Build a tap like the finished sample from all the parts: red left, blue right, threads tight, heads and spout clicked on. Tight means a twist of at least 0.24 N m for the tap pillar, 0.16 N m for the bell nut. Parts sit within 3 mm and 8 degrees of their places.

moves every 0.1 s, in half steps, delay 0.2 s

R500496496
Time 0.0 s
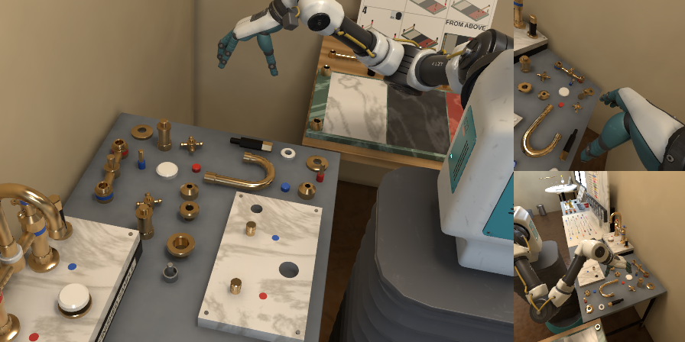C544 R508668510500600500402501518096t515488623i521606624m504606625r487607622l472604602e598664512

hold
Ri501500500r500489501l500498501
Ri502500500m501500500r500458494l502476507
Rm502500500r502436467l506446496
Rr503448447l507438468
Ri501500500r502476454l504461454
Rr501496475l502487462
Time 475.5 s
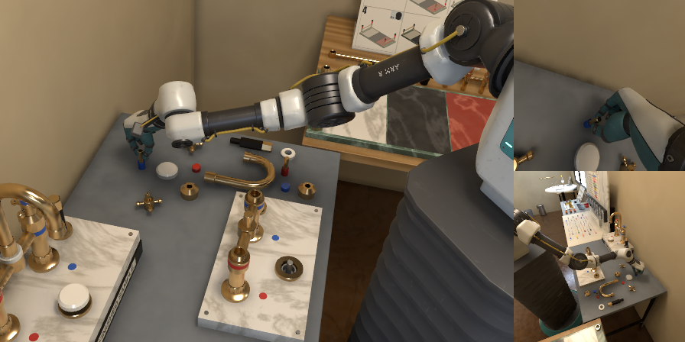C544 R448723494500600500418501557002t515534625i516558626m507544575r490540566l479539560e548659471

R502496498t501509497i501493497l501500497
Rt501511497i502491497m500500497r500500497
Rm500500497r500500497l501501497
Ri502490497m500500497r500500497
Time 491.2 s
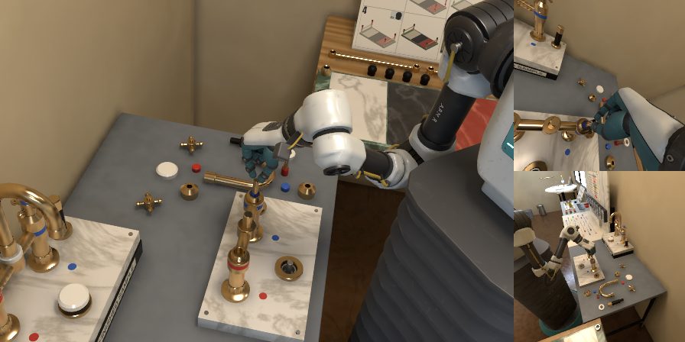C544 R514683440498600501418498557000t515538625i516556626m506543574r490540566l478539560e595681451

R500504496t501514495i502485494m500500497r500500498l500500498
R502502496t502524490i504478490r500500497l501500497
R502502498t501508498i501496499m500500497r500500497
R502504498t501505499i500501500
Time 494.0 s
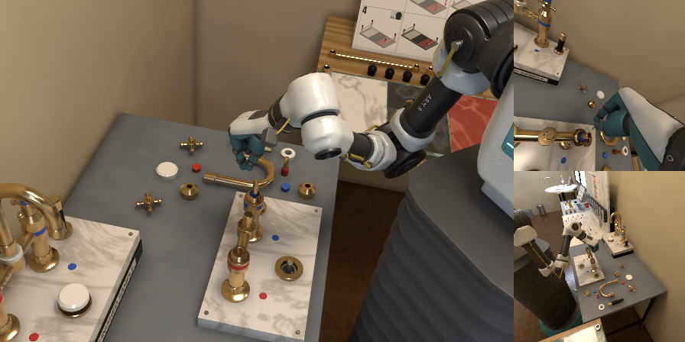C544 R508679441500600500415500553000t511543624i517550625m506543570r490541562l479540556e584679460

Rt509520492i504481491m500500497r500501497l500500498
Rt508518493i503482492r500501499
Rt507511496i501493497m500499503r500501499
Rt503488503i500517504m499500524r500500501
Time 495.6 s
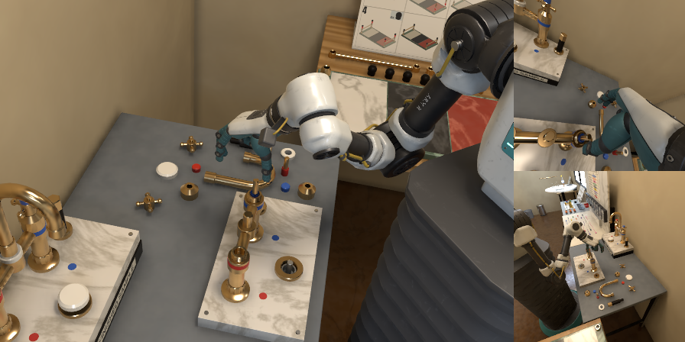C544 R507679441500600500415500553087t515496624i524598625m506600625r490540566l479539560e583678461

R422504510t500503500i500497500m500495500r499500500l501500500
R414508514500498500500t500510500i500497500m500497500r500500499l500500499
R414514520t500518499i499492500m500491499r500500497l500500498
R416518528500496500500t500504500i500498500m500498500r501500500l501500500
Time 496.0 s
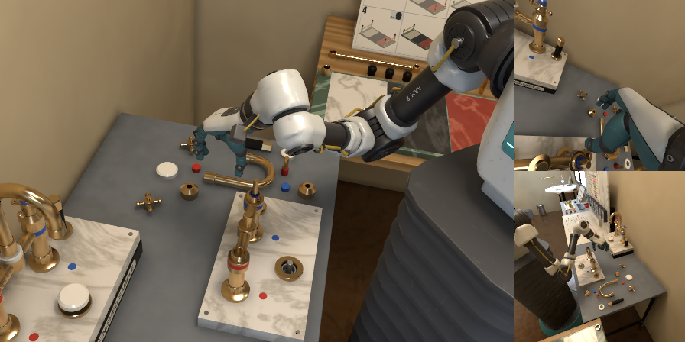C544 R494680444501600500415500553068t515506624i524589626m506590625r490540566l479539559e574674466

R420524534t500493500i500502500m500501500r500500501l500500501
R424528540500496502500
R434536552
R446538562500498504500
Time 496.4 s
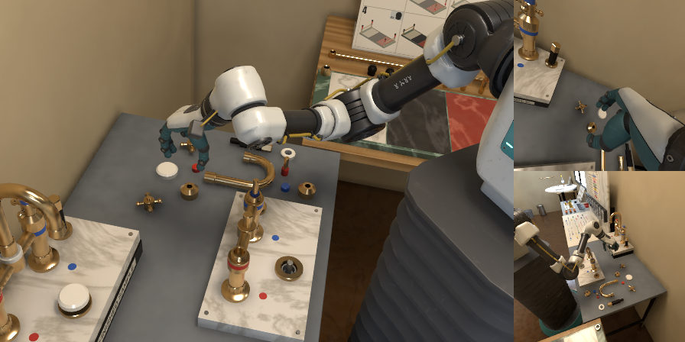C544 R479683449502600500414501551058t515513625i523585626m506586625r490540565l479539559e564668473

R460542570
R470546574
R476550576502500502500
R478550574502500504500
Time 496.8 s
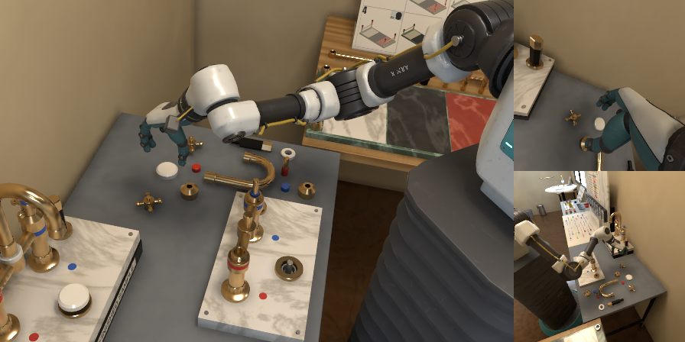C544 R467693463500600500414501550067t515506625i524588626m506588625r490540566l478539560e561661481

R482554572
R490560572
R500566566
R508566560
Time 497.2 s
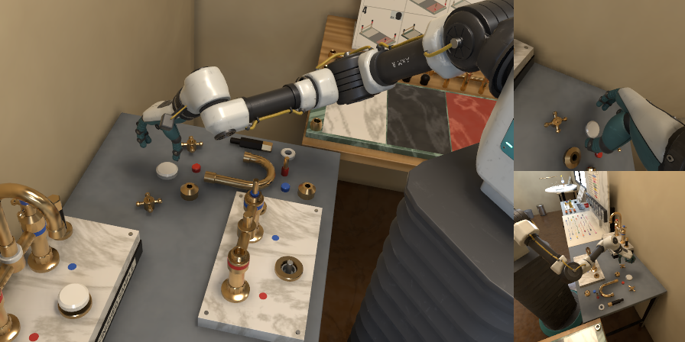C544 R462704478499600500414499550067t515506625i524588626m506588625r490540566l478539560e562656488

R508562548
R508554536
R506542518
R504528504
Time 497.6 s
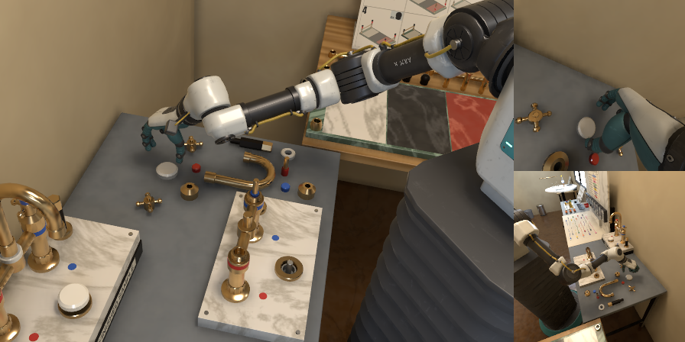C544 R463716488499600500414499550067t515506625i524588626m506588625r490540566l478539560e565656489

hold
hold
hold
hold
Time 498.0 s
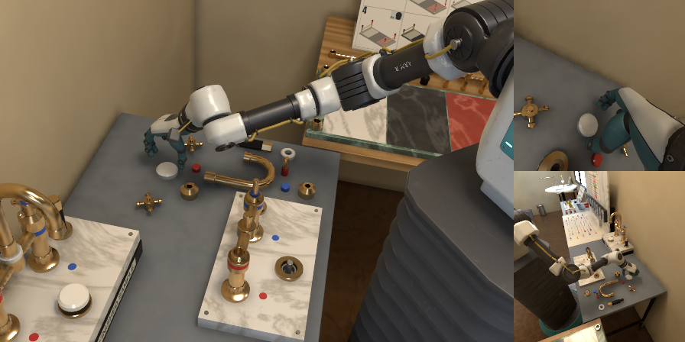C544 R463723491499600500414499550067t515506625i524588626m506588625r490540566l478539560e565659487

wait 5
R502496500
R502496502
hold
hold
hold
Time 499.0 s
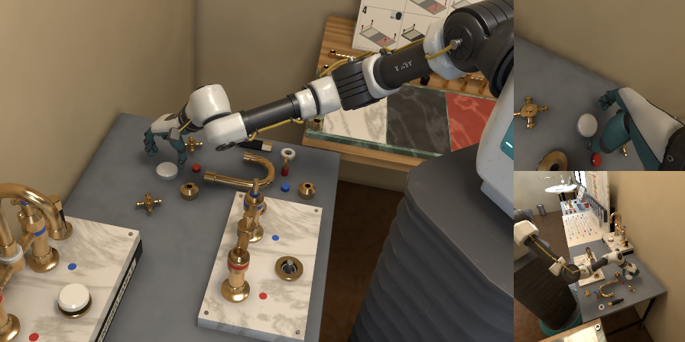C544 R463722491499600501414499550067t515506625i524588626m506588625r490540566l478539560e565659487

R502500498i500501500
R502504498t500508500i500497500m500496500r500500499l500500499
R502512498t500503500m500497501r500500501l501500500
R500516498t500510500i500496500m500495500r500500499l501500499
R500522500t500499500i500499500m500499500r500500501l500500501
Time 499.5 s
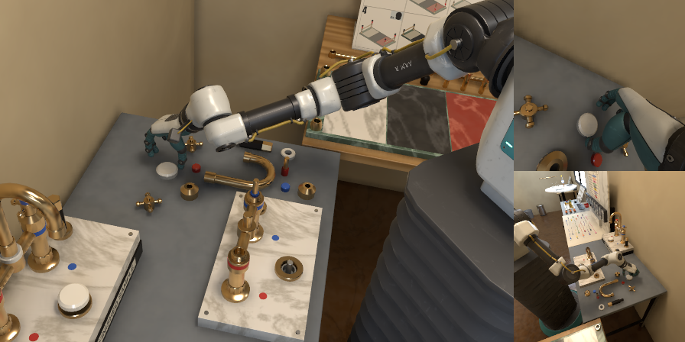C544 R463723491499600501414499550066t515507625i524588626m506587625r490540566l478539559e565659487

R500524500500500498500
R500522498m500501500
R500518498
R502514498
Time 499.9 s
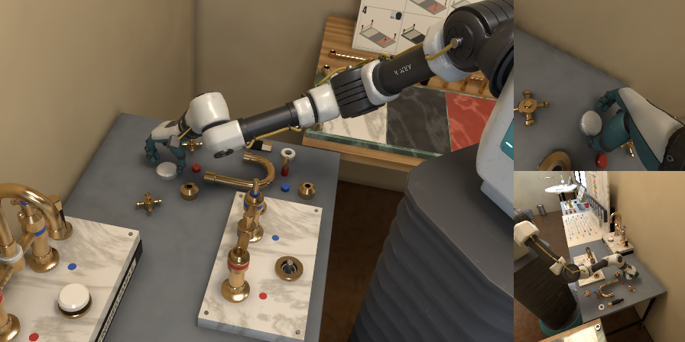C544 R463728491500600500414500550059t515510625i523585626m506584625r490540566l478539560e565661483

R502508498
hold
hold
hold
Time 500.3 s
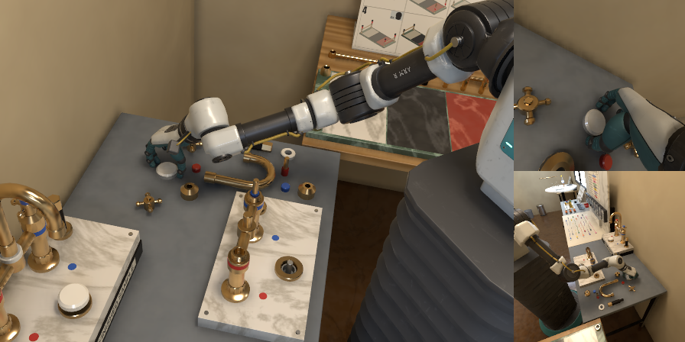C544 R463731491500600500414500550060t515509625i523585626m506584625r490540566l478539560e564663481

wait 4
R502498498
R502500496
hold
hold
Rt500499500
hold
hold
Rt500505500i500496500m500495500
hold
Ri500496500m500495500
Ri500495500m500495500
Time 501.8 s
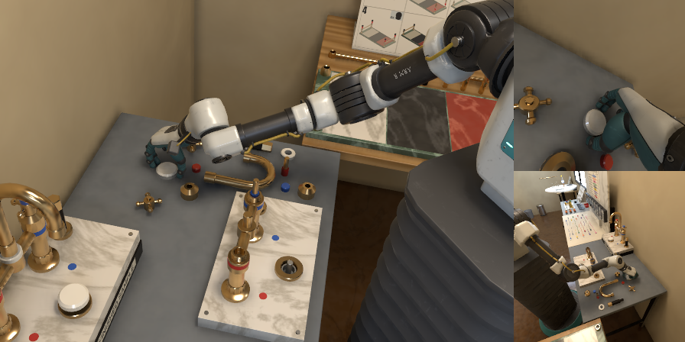C544 R463731491500600500414500550057t514510624i523583626m506582625r490540566l478539560e564663481

Rt501504500i500495500m500495500
Rt501500500i500495500m500495500
Ri500495500m500495500
Ri500494500m501500500
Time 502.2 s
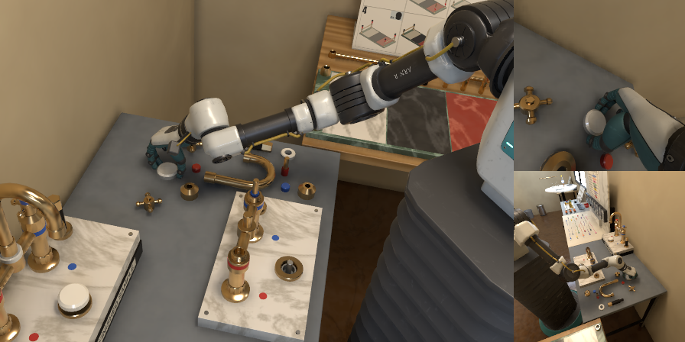C544 R463731491500600500414500550050t515512625i523577626m506576625r490540566l478539560e564663481

Rt500501500i500499500m501500500
Rt501508499i500498499m500498499r500500499l501500499
Rt501514499i500496499m500495499r500500497l501500497
Rt501517498i499493499m499493498
Ri499493499r500500497
Rt501516498i499492499m500492498r500500497l501500497
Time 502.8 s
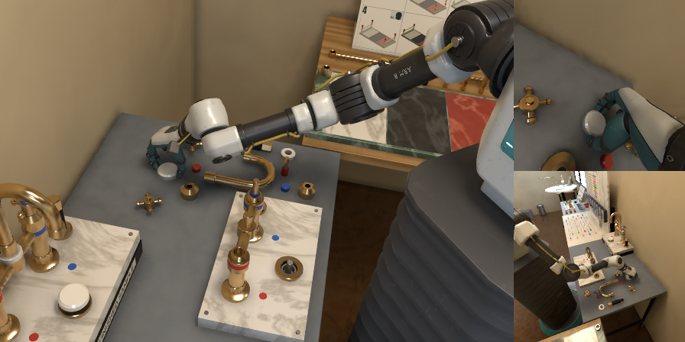C544 R463731491500600500414500550047t515512624i524574625m506574625r490540565l479539559e564663481

R502498500
R502494500r500500497
R502488498r500500497l500500498
R500482498
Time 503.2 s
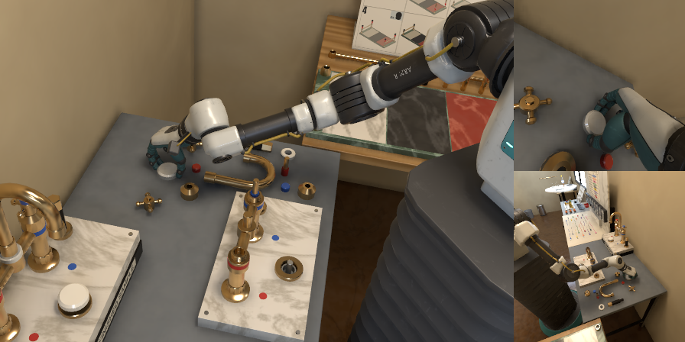C544 R463731491500600500414500550046t515513624i524574625m506573625r490540561l480539555e564663481

R500476498r500501497l500500498
R500474498
R500470496
R502472496r500501499l500501499
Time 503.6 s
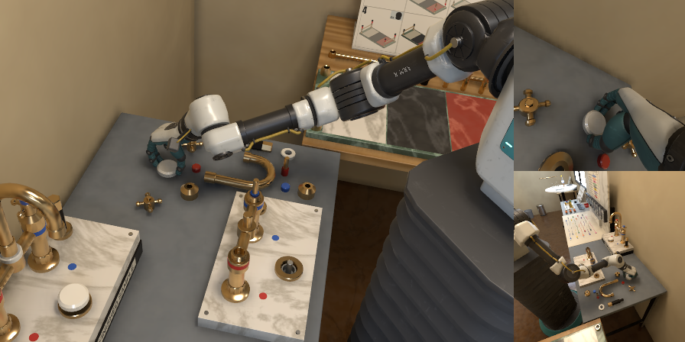C544 R463729491500600500414499550045t515513624i524574625m506573625r490540558l479539553e564662482

R500472498
R500478498
Rr499501499l500501499
hold
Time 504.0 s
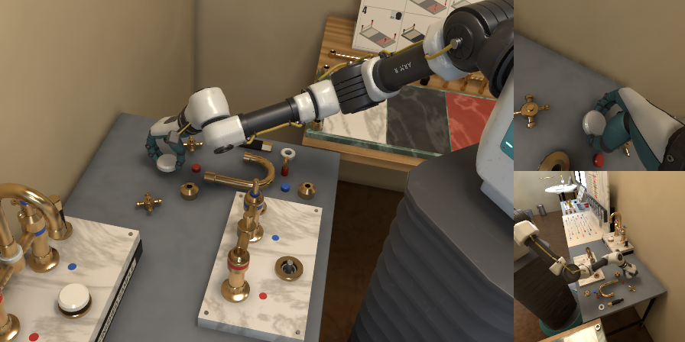C544 R463724491500600500414499550045t515513624i524573625m506573625r490541557l479540552e565660485

R502496498
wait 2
R502488494500498500500
R502478486500494500500
R502460470500488500500
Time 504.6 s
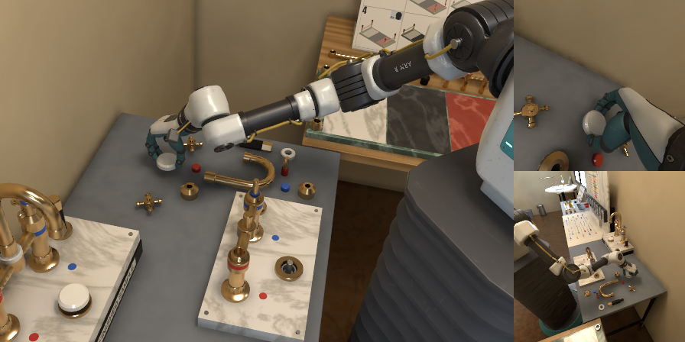C544 R463723491500600500414500550045t515513624i524573625m506573625r490542556l478541551e565659486

R506446454500482500500
R512434440500476498500
R516430428500472498500
R520436420500466498500
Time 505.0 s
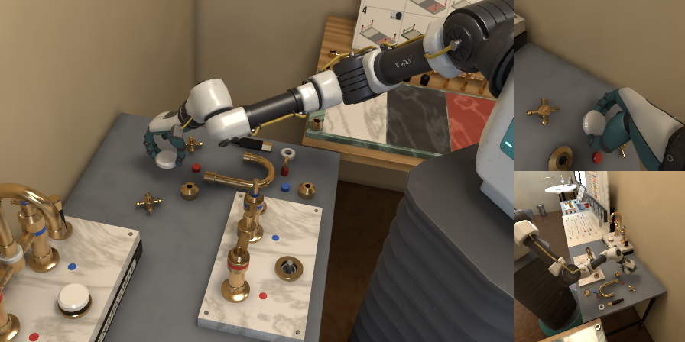C544 R464715484500600500409499542045t515513624i524573625m506573625r490542556l478541551e566657490

R524446414498464498500
R526452412498462498500
R526458412500462500500
R522462416500462500500
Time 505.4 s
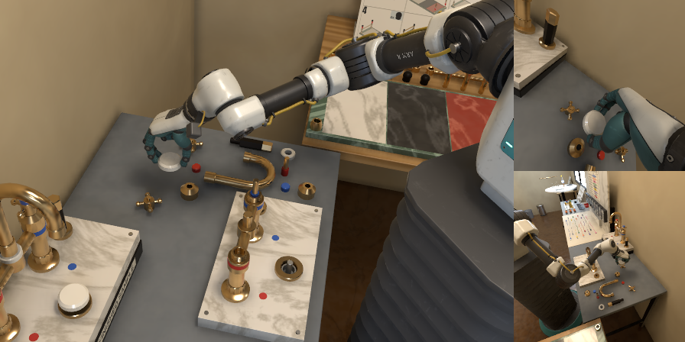C544 R468704469500600500402500521045t515513624i524573625m506573625r490542556l478541551e567652495

R520464420498462500500
R522462420498462498500
R526464422500462500500
R526468428500464500500
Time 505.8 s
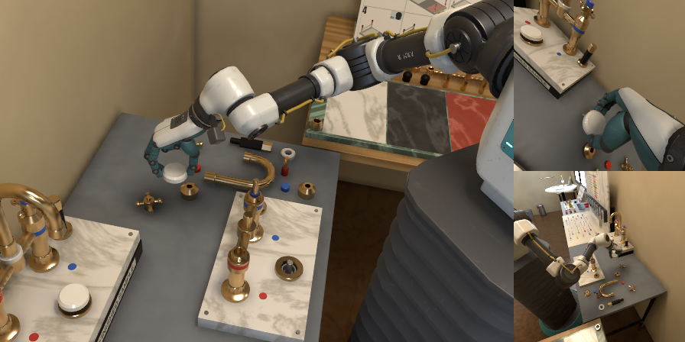C544 R472697453500600500400500494045t515513624i524573625m506573625r490542556l478541551e567652495

R528472434500464500500
R530476438498462500500
R534480440500462498500
R534484442500462498500
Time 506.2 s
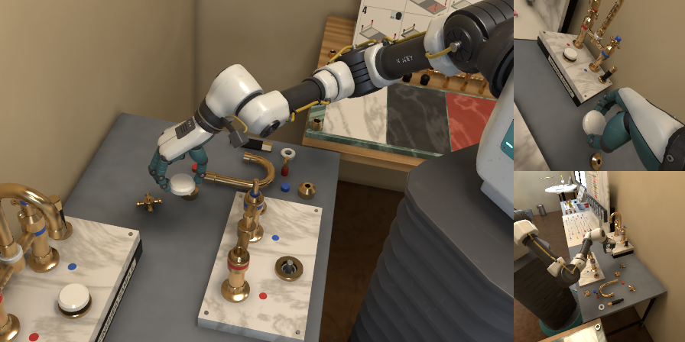C544 R478691439500600501405500469045t515513624i524573625m506573625r490542556l478541551e566654492

R534484440500464500500
R532482440498464500500
R534480436498462500500
R534480438500462500500
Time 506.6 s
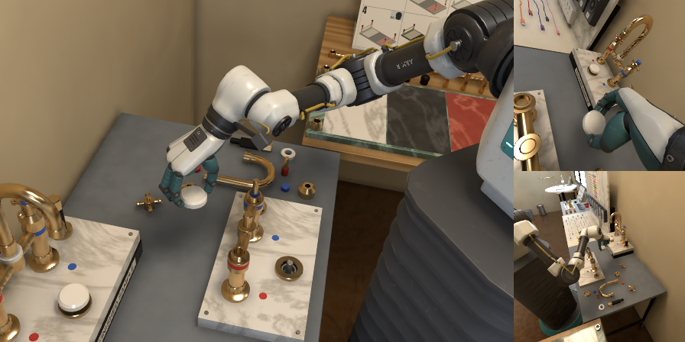C544 R485688428500600501416501446045t515513624i524573625m506573625r490542556l478541551e566658489

R538482440500462500500
R544486444500464498500
R552490448500462498500
R560496452500462500500
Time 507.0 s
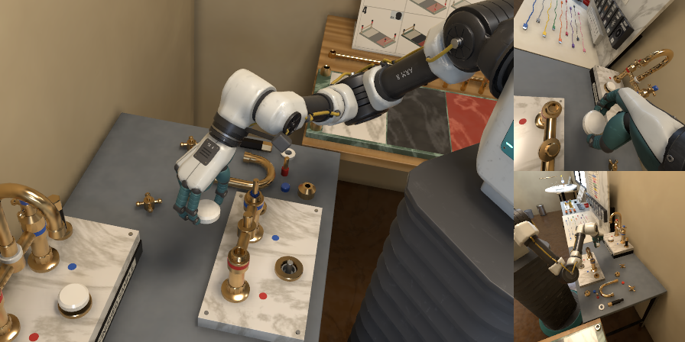C544 R492685416500600501433500426045t515513624i524573625m506573625r490542556l478541551e566664481

R566502456500462500500
R574508460500464498500
R578516464500464498500
R584528476500468500500
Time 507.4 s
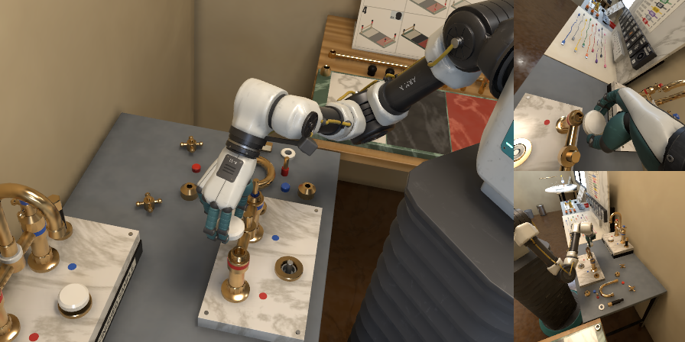C544 R504685408500600501454501411045t515513624i524573625m506573625r490542556l478541551e569670474

R586540490498474500500
R584552510498478500500
R576558526500482500500
R562564544500488500500
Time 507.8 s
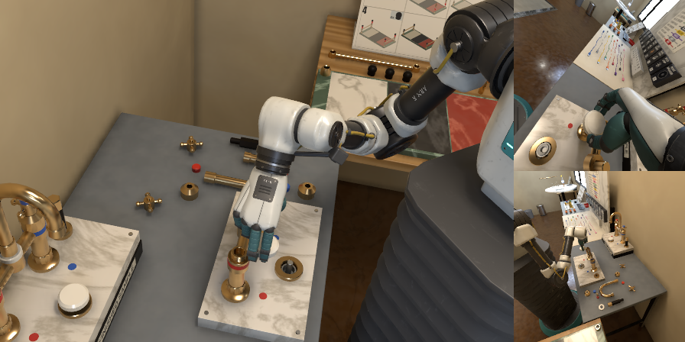C544 R520692404500600500473500404045t515513624i524573625m506573625r490542556l478541551e581675470

R548568552498492498500
R534570550498494498500
R522564538498496500500
R512550520
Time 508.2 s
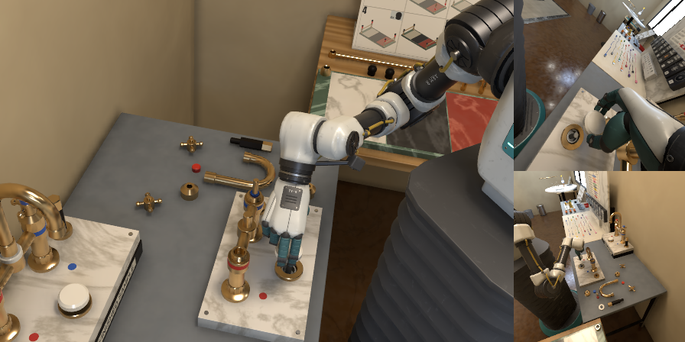C544 R532705413500600500481500402045t515513624i524573625m506573625r490542556l478541551e593667486

R506532506
R502516498
R500504496500500500500
hold
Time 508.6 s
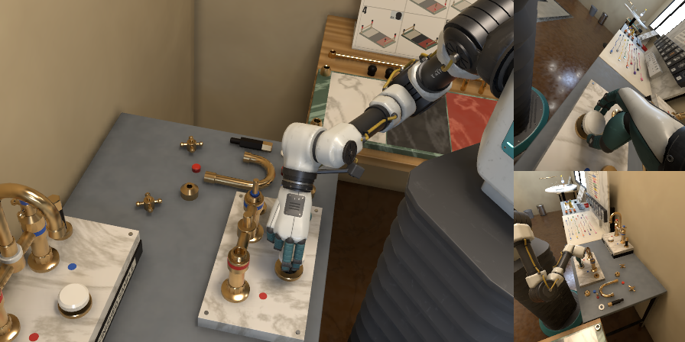C544 R534714418500600499482499402045t515513624i524573625m506573625r490542556l478541551e597662491

Rt500516498i499492498r500501499l500501500
hold
hold
hold
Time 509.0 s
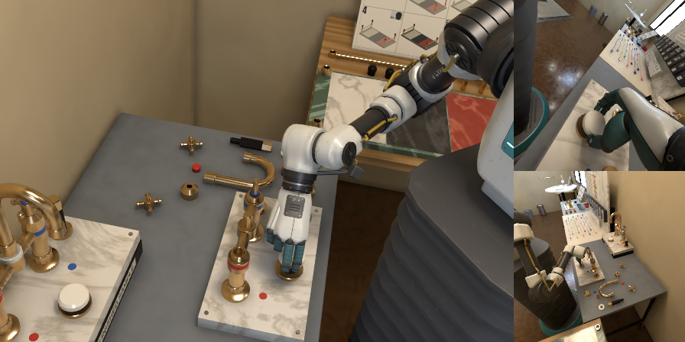C544 R534715418500600499482499402045t515513624i524573625m506573625r490542556l478542551e598663491

hold
hold
R498500496
hold
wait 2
